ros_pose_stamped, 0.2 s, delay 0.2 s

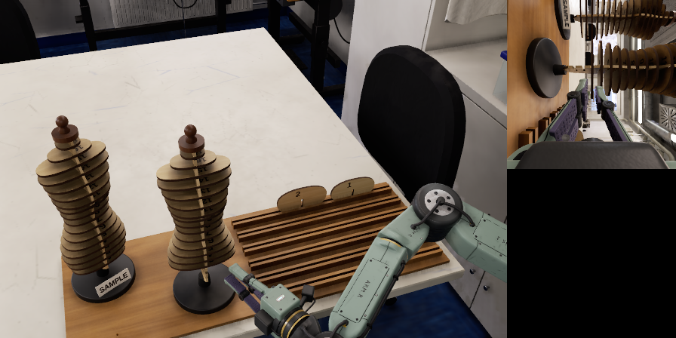R 188 690 118, 56 83 0, 0 0 100, 12. Base. Camera -487 493 950, 76 18 -62, 23 -97 0
pose: {position: {x: 0.1883, y: 0.6905, z: 0.1178}, orientation: {x: 0.208, y: 0.676, z: 0.675, w: 0.208}}
gripper: {position: 0.0120}
base: {forward: 0.0000, left: 0.0000, turn_left: 0.000}

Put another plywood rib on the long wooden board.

pose: {position: {x: 0.2054, y: 0.7166, z: 0.1185}, orientation: {x: 0.209, y: 0.676, z: 0.675, w: 0.208}}
gripper: {position: 0.0096}
base: {forward: 0.0001, left: 0.0000, turn_left: 0.000}
